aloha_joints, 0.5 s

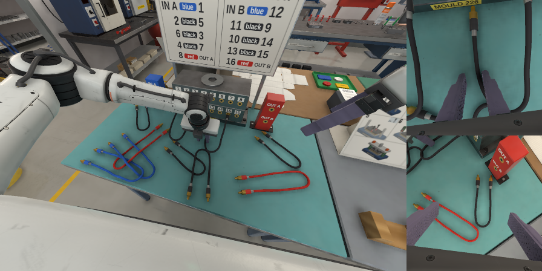R joints 101 67 -78 115 101 -88 9, 446 -253 1106, 26 23 -94, 67 -75 0, 128. L joints 90 24 -110 100 69 -66 78, 503 77 867, 29 -2 -96, -7 -100 0, 30. Torso joints 396. Base. Head 10 52. Camera 144 13 1358, 61 11 -79, 17 -98 0
[1.574, 0.422, -1.914, 1.739, 1.207, -1.159, 1.365, 0.23, 1.761, 1.171, -1.354, 2.012, 1.757, -1.544, 0.150, 1.00, 0.396, 0.000, 0.000, 0.000, 0.176, 0.906]

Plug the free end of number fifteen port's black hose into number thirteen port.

[1.608, 0.401, -1.892, 1.662, 1.294, -1.167, 1.264, 0.23, 1.760, 1.171, -1.354, 2.012, 1.757, -1.544, 0.150, 1.00, 0.396, 0.000, 0.000, 0.000, 0.175, 0.905]
